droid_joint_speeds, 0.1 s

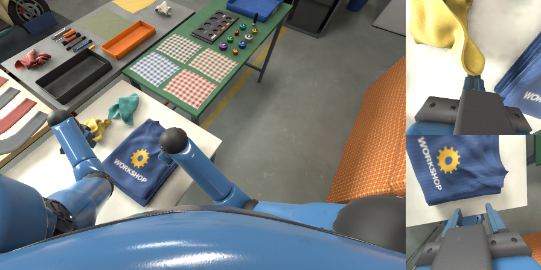R joints -51 9 114 -1 -109 -4, 358 119 997, 17 18 -97, 81 -58 4, 56. L joints 39 22 74 -1 -94 -59, 468 528 875, 2 3 -100, -34 -94 -3, 4. Torso joints 759. Base. Head 0 62. Camera 95 0 1666, 47 0 -88, 0 -100 0

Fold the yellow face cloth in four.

[0.00, -0.01, 0.02, 0.00, 0.00, 0.00, 0.40, -0.01, -0.16, 0.51, 0.00, -0.08, -0.08, 1.00, 0.000, 0.000, 0.000, 0.00, 0.00, 0.00]
